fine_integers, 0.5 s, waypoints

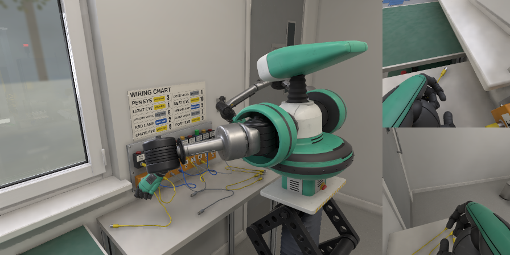R 448 -197 282, 44 -30 -85, -57 -82 0, 10, tips 17 29 106, 17 65 108, 6 43 74, -10 40 66, -21 39 59. L 504 373 107, 51 -14 -85, 12 -97 23, 11, tips 17 -29 106, 17 -65 108, 6 -43 74, -10 -40 66, -21 -39 59. Base. Camera -371 810 666, 74 -61 -27, -65 -76 -5
44756,-19741,28182,27427,-8521,7931,1039,1724,2898,10616,1742,6526,10781,629,4347,7416,-1001,4004,6610,-2092,3950,5907,50363,37268,10683,28370,2648,7559,1081,1717,-2851,10611,1744,-6535,10796,586,-4328,7431,-968,-4040,6606,-2117,-3918,5919,0,0,0

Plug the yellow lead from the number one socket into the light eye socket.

44761,-19737,28179,27427,-8522,7930,1071,1722,2863,10653,1713,6569,10771,622,4364,7367,-1007,4002,6565,-2140,3954,5872,50008,39249,10612,28607,2790,7697,1063,1709,-2835,10609,1744,-6529,10774,576,-4298,7364,-972,-4084,6581,-2097,-3918,5933,3,3,1
